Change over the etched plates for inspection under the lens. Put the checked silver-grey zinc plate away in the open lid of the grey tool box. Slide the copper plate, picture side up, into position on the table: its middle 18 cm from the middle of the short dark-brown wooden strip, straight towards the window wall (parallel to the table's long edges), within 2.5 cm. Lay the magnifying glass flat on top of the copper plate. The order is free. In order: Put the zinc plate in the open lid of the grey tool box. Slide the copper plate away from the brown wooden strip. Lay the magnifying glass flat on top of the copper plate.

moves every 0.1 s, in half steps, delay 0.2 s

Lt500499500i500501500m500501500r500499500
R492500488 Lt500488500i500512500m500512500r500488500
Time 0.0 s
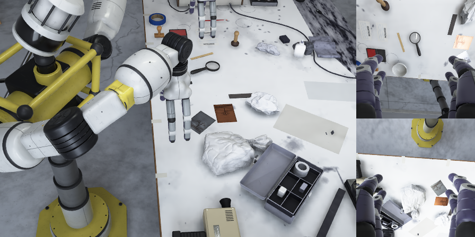C546 R508782521500600500482500598202t529383735i529616735m471616735r471384735e432710432 L544773683500600500518500402201t529617735i529383734m471383734r471617734e446726739

R479500469 Li500512500m500512500r500488500
R462500443 Lt500489500i500511500m500511500r500489500
R449498420 Lt500494500i500511500m500511500r500489500
R438498408 Lt500495500i500511500m500511500r500489500
R438498408 Lt500495500i500511500m500511500r500489500
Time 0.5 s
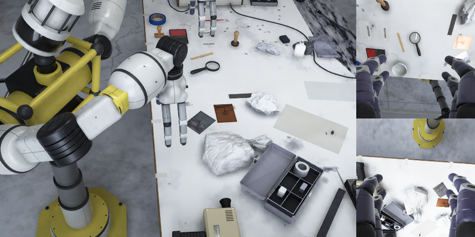C546 R501782511501600500482501598202t529383735i529616735m471616735r471384735e426709420 L544773683500600500518500402179t529603735i529398735m471398735r471602735e446726739

R436500406 Lt500493500i500511500m500511500r500489500
R438498408 Lt500492500i500511500m500511500r500489500
R438498404 Lt500492500i500511500m500511500r500489500
R438498404 Lt500492500i500511500m500511500r500489500
R438500406 Lt500492500i500512500m500512500r500488500
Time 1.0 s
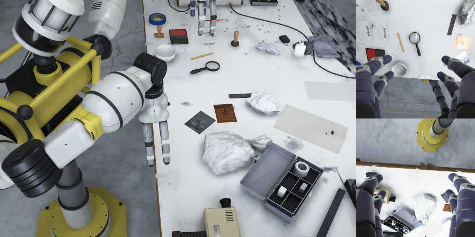C546 R485782487502600501482500598202t529383735i529616735m471616735r471384735e410710395 L544773683500600499518499402150t529592735i529416735m471416735r471584735e446727739

R438500408 Lt500491500i500512500m500512500r500488500
R438498408 Lt500491500i500512500m500512500r500488500
R438498406 Lt500490500i500512500m500512500r500488500
R438498406 Lt500490500i500512500m500512500r500488500
R436500406e420518445 Lt500490500i500512500m500512500r500488500
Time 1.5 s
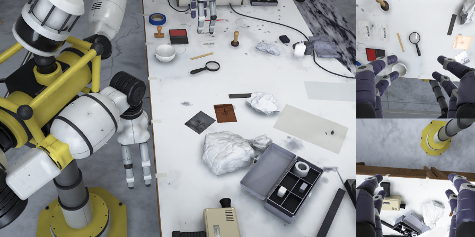C546 R471782466502600501482499598202t529383735i529616735m471616735r471384735e394714379 L544773683500600499518499402122t529579735i529431735m471431735r471569735e446726739

R436500406e418518449 Lt500491500i500512500m500512500r500488500
R438498408 Lt500489500i500512500m500512500r500488500
R440498408 Lt500488500i500512500m500512500r500488500
R440500408 Lt500488500i500512500m500512500r500488500
R447500418 Lt500488500i500513500m500513500r500487500
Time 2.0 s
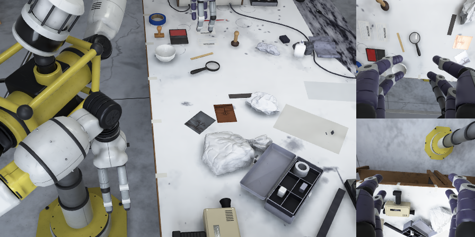C546 R453782440502600501482499598202t529383735i529616735m471616735r471384735e367722360 L544773683500600499518499402084t529561735i529451735m471451735r471549735e446726739

R457500438 Lt500488500i500506500m500506500r500494500
R475500463 Lt500487500i500506500m500506500r500494500
R491500484 Lt500487500
Lt500498499i500505499m500505499r500494499
Lt500493497i500514496m500514496r500486496
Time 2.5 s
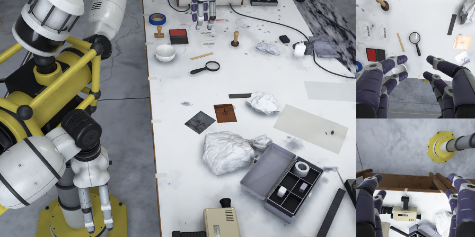C546 R444782426501600501482499598202t529383735i529616735m471616735r471384735e354728354 L543773683500600500518500402055t529544735i529462735m471462735r471538735e446726739

Lt500496499i500504499m500504499r500496499
Lt500491499i500507498m500507498r500494498
L500502500t500499501i500492502m500492502r500508502
L500504502t500501501
L500508502500498500500
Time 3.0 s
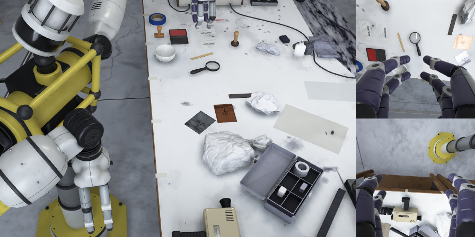C546 R444782426500600500482500598202t529383735i529616735m471616735r471384735e355728355 L543773683500600500518500402036t529534733i529472733m471472733r471528733e446726739

L500510502498496500500e502512504
Re496494502 L500514502498496502500e504518506
L500518504498496502500e504520508
L500522506498494502500e502518508
L500522504498494502500e502520508
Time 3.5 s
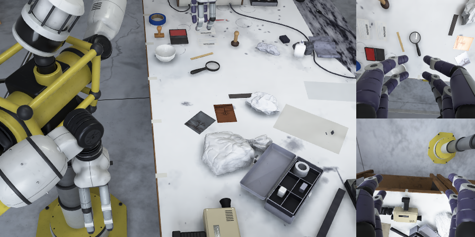C546 R444782426500600500482500598202t529383735i529616735m471616735r471384735e354727355 L544777684499600499520499402045t529536734i529465734m471465734r471535734e447729740

L500526502498494502500e504524508
R500500500 L500530502498494502500e506528510
L500532500498492502500e506530510
L500534500498492502500e508532510
L502536498498492502500e510534508
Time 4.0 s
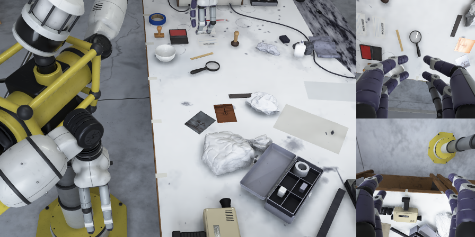C546 R444782426500600500482500598202t529383735i529616735m471616735r471384735e354727355 L543783685498600497526497403045t529536734i529465734m471465734r471535734e447734742

L502538494498492504500e514536507
L502542492498492504500e516538507
L504544490498492504500e516540507
L504544488498490504500e518542505
L503544482498490504500e520544505
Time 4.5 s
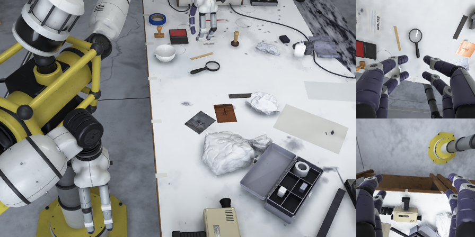C546 R444782426500600500482500598202t529383735i529616735m471616735r471384735e354727355 L544793683496600494533496406045t529536734i529465734m471465734r471535734e450743744

L505544480498492504500e522542503
L505544476498492504500e526544501
L505546474498492504500e528546499
L507544468498494502500e530544497
L507542464500494502500e532540495
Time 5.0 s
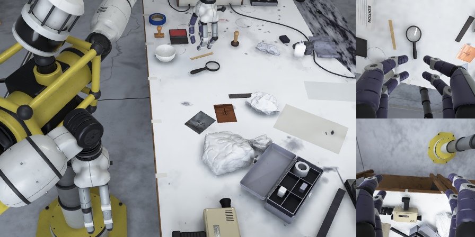C546 R444782426500600500482500598202t529383735i529616735m471616735r471384735e354727355 L545805677493599491542495409045t529536734i529465734m471465734r471535734e456756745

L506540460500494502500e536544493
L506540458500494504500e538542490
L508540456502494502500e541538486
L508538452502494502500e541532484
L508532450502496502500e541530484
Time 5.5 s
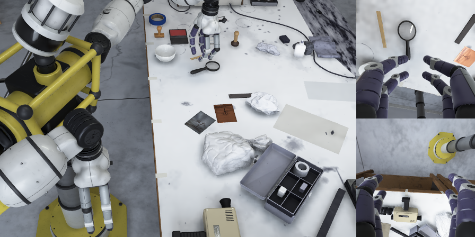C546 R444782426500600500482500598202t529383735i529616735m471616735r471384735e354727355 L546815668491599491547496412045t529536734i529465734m471465734r471535734e463765744

L508530448502496502500e543528482
L508526444502496500500e541524482
L506524444504496498500e541520478
L506520444504496498500
L506520444504496498500
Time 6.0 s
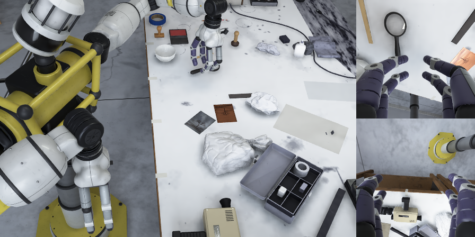C546 R444782426500600500482500598202t529383735i529616735m471616735r471384735e354727355 L548823655491599493551499414045t529536734i529464734m471464734r471535734e474773740

L508516446504496498500
Re500500500 L506512444504496496500e541504472
L506508446506498496500e539498470
L506506442506496494500e543492468
Re498498500 L505506436508496492500e547490466
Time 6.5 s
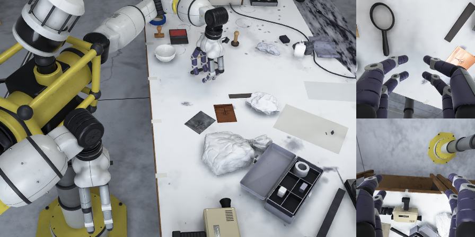C546 R444782426500600500482500598202t529383735i529616735m471616735r471384735e354727355 L550827641493600498554502416045t529536734i529464734m471464734r471535734e487776732

L506504440508498492500e543488464
L502500454508498492500e535486471
L502496458506496492500e531484473
L504494460506496492500e531482471
L502494460506498492500e527480475
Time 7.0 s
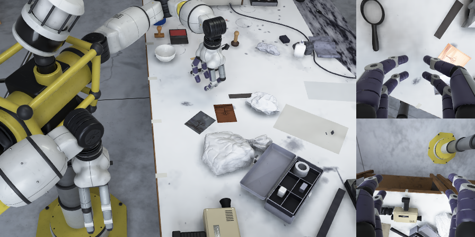C546 R444782426500600500482500598202t529383735i529616735m471616735r471384735e354727355 L552828628499600506557505418045t529536734i529464734m471464734r471535734e496774724

L503494464506498492500e527474471
L503492468506496490500e523476475
L503490470508496490500e525478473
L503490474508498492500e521476477
L503490476506498492500e517470477
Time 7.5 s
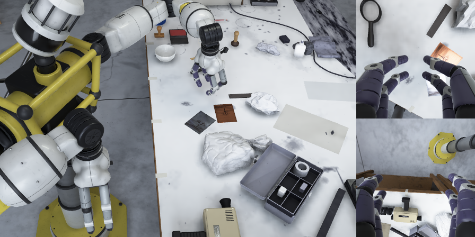C546 R444782426500600500482500598202t529383735i529616735m471616735r471384735e354727355 L553826619508599513561505421045t529536734i529464734m471464734r471535734e505767716

L503488478506496490500e515472479
L501488480506496490500e513474481
L501488482506496492500e513476481
L503490486504498492500e509474482
L504490488504498492500e507474484
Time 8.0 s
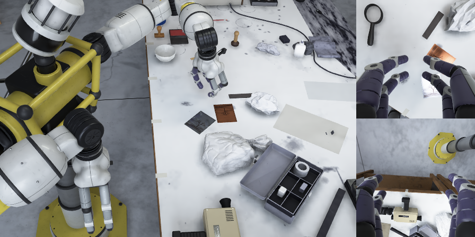C546 R444782426500600500482500598202t529383735i529616735m471616735r471384735e354727355 L554823613516597519564505423045t529536734i529464734m471464734r471535734e510760710

L502490490504498492500e505474486
L502488490504498492500e507478484
L502490492504498494500e507480484
L502492494504498494500e506484488
L502492494502498494500e504486490
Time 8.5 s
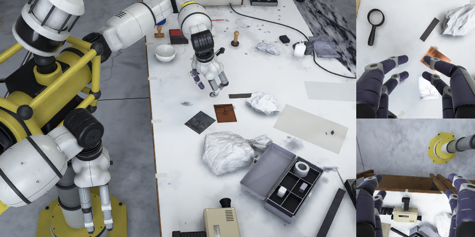C546 R444782426500600500482500598202t529383735i529616735m471616735r471384735e354727355 L555821611522595523566503425045t529536734i529464734m471464734r471535734e511755707

L502494496502498496500e502484492
L502496498502498498500
L502496498502498498500
hold
L500498498500500498500
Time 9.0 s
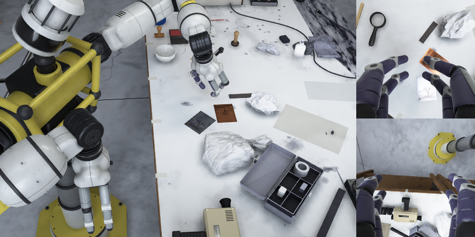C546 R444782426500600500482500598202t529383735i529616735m471616735r471384735e354727355 L556819610525593526567502426045t529536734i529464734m471464734r471535734e512751704

hold
hold
hold
L503516482502496498500
L505532464504492496500
L510552444506488494500
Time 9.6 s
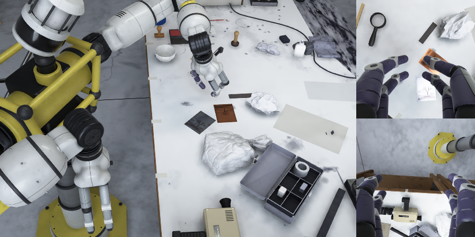C546 R444782426500600500482500598202t529383735i529616735m471616735r471384735e354727355 L556819609526593526568501426045t529536734i529464734m471464734r471535734e513750702

L509560436504488492500e545488426
L506560452502492494500e534496443
L501550476500498496500
L500530494498500498500
hold
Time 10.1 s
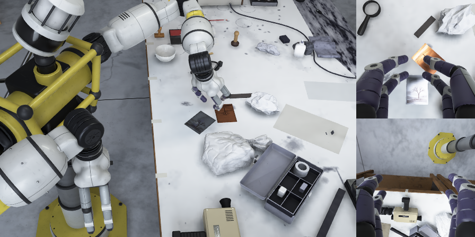C546 R444782426500600500482500598202t529383735i529616735m471616735r471384735e354726355 L558831598527591532574501433045t529536734i529464734m471464734r471535734e522748688

hold
hold
hold
hold
L502516500
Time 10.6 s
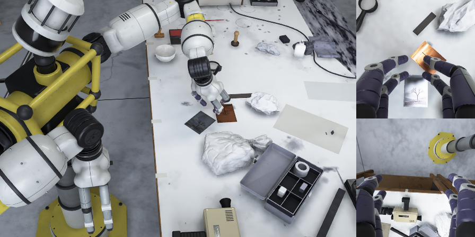C546 R444782426500600500482500598202t529383735i529616735m471616735r471384735e354727355 L558835597528591532574500433045t529536734i529464734m471464734r471535734e523750687

L504530500
L504538500500502500500
L504532500
L500526500
L500520498
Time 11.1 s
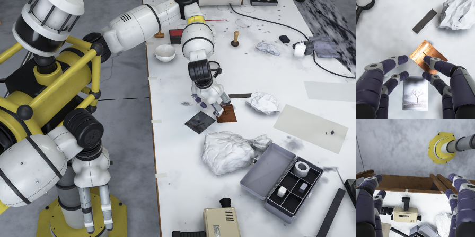C546 R444782426500600500482500598202t529383735i529616735m471616735r471384735e354727355 L558840597528591531574500432045t529536734i529464734m471464734r471535734e524753687

L494512492
L487506486
L479506477r500501501e509490478
L471506469
L460506458m500499501r500502501
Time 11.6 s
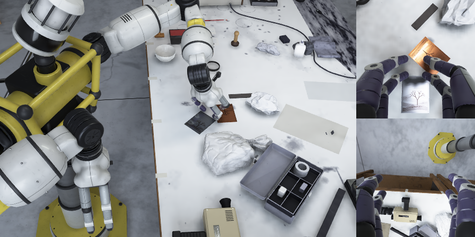C546 R444782426500600500482500598202t529383735i529616735m471616735r471384735e354727355 L557843595529591531574500432045t529536734i529464734m471465734r471535734e525753686

L456506454
L452506450
L452506448e522486439
L450506446m500498501e520482439
L452506446r500502501
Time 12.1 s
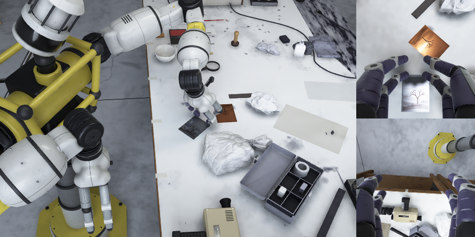C546 R444782426500600500482500598202t529383735i529616735m471616735r471384735e354727355 L547843584529590531574499432045t529536734i529464734m471465734r471535734e530750672

L450506448m500498502
L452506448
L450506448
L450508450500496502500m500497501e513486431
L450508460500484502500e505470432
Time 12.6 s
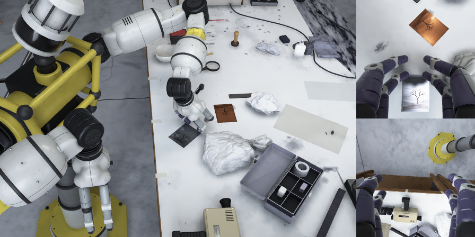C546 R444782426500600500482500598202t529383735i529616735m471616735r471384735e354727355 L535843571529590531574500432045t529536734i529464734m471465735r471536735e534746656

L449508470498470502500e500460438
L449508474498464502500e500470442
L451506474500462502500m500496501
L453506472500462502500r500499500
L457506468500462502500m500495501
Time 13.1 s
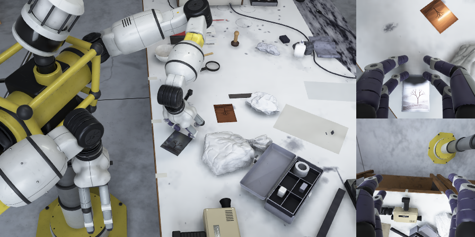C546 R444782426500600500482500598202t529383735i529616735m471616735r471384735e354726355 L523843563524590536584499446045t529536734i529464734m471466734r471537735e535739643

L459506466500462502500
L461506464500464502500
L467506467500468502500
L475506473498476502500r500499499
L487508484498486502500
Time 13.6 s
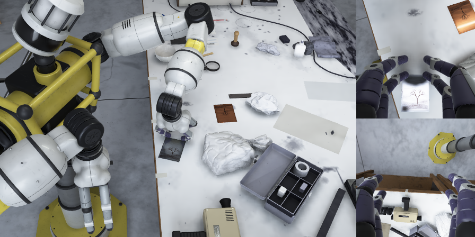C546 R444782426500600500482500598202t529383735i529616735m471616735r471384735e354726355 L511843554509590542598499480045t529536734i529464734m471464734r471537735e536739627

L496506494r500499499
R500500500 L500498504r500499500
L500490510
L500472510e493478516
L500458506m500502499r500500501
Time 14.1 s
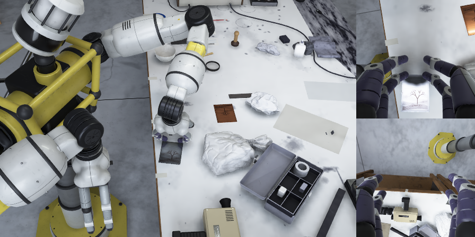C546 R444782426500600500482500598202t529383735i529616735m471616735r471384735e354727355 L508843552505591542599500489045t529536734i529464734m471462735r471535734e536739627

L500458502m500503499r500501500
L500468502
L500484502
L500494500
hold
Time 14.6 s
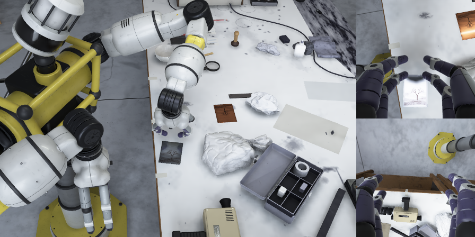C546 R444782426500600500482500598202t529383735i529616735m471616735r471384735e354727355 L508834553505591541599500488046t529536734i529464734m471463734r471536734e534734630

hold
L507498486500522500500t500507500i500493500m500494500r500507500e493484482
L515494471500548500500t500514500i500486500m500487500r500514500e485460469
L522490459500570498500m500487500e483458465
L528490455500582498500e491476478
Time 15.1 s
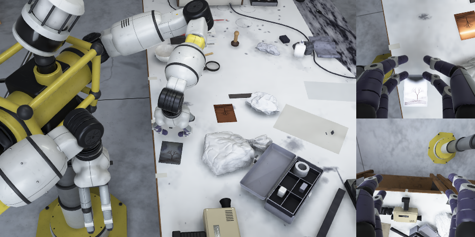C546 R444782426500600500482500598202t529383735i529616735m471616735r471384735e354727355 L510834551509591541598501478052t529539734i529461734m471461734r471539734e533731627

L532492453498588498500e496492494
L532490453498590498500e500500512
L532490453498590498500e501502528
L532490453496588498500e504508546
L534494455496588498500e504514562
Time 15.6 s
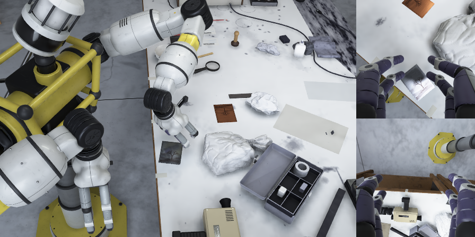C546 R444782426500600500482500598202t529383735i529616735m471616735r471384735e354727355 L517832540532591528563502422073t529550734i529451734m471450735r471550734e532728624

L534500457496584500500e509528570
L527516469496564500500e514550557
L517528481496536498500e516548539
L508526492496516498500
hold
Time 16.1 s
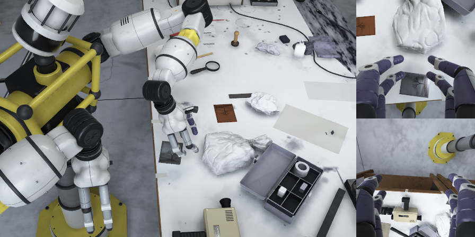C546 R444782426500600500482500598202t529383735i529616735m471616735r471384735e354727355 L526831528541591500495502400074t529550734i529450734m471450735r471550734e533733636

hold
hold
hold
hold
L500514502
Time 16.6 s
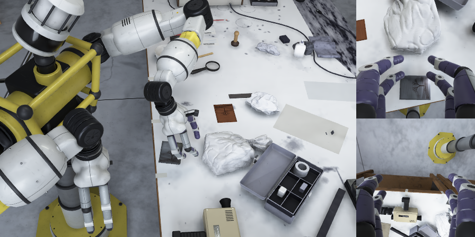C546 R444782426500600500482500598202t529383735i529616735m471616735r471384735e354727355 L527835527542591495488500401074t529550734i529450734m471450735r471550734e535737638

L502530502
L504538502
L502534500
L500526500
L498522500
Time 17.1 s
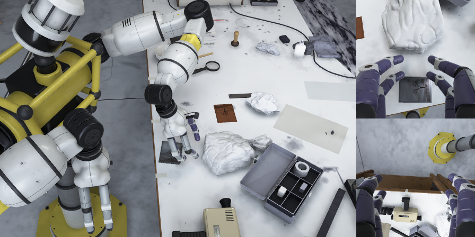C546 R444782426500600500482500598202t529383735i529616735m471616735r471384735e354727355 L527840527542591495489500401074t529550734i529450734m471450735r471550734e536740638

L492512500
L484506503500498500500
L474506507500494500500
L466506511500486500500
L459506516500478500500r500500501e499488466
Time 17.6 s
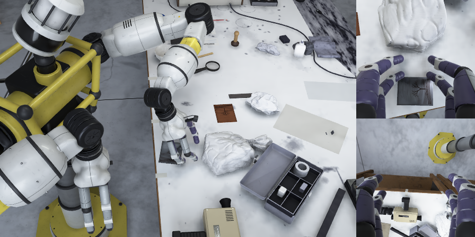C546 R444782426500600500482500598202t529383735i529616735m471616735r471384735e354727355 L526843527542591495489500401074t529550734i529450734m471450734r471550734e536742636

L451506516500472500500e498486454
L446506512500478502500m500499501r500500501e496490452
L446506506502484502500
L456506502m500498501
L466506497m500498501
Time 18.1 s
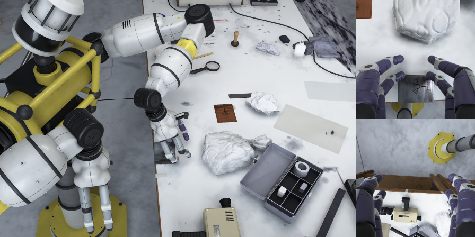C546 R444782426500600500482500598202t529383735i529616735m471616735r471384735e354727355 L516843530543590502506499400074t529550734i529450734m471451734r471550735e536739629

L482506499m500498501
L492504500
L500492502m500498501
L504478502502502500500
L496456498508514500500m500499500
